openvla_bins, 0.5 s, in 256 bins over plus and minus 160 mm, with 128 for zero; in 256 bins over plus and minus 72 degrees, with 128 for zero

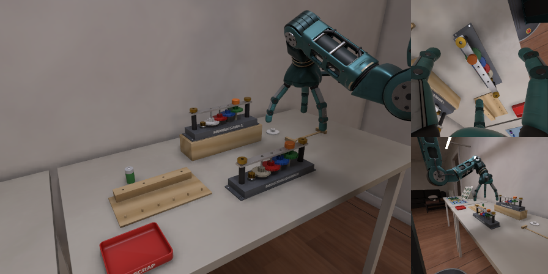R 261 -57 764, 3 91 40, -49 36 -79, 147, tips 0 -82 153, 71 41 153, -71 41 153. Base. Camera 1257, -3 -92 -40

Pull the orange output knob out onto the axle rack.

125 138 140 128 128 128 188 128 137 128 116 121 128 140 121 128 128 128 128
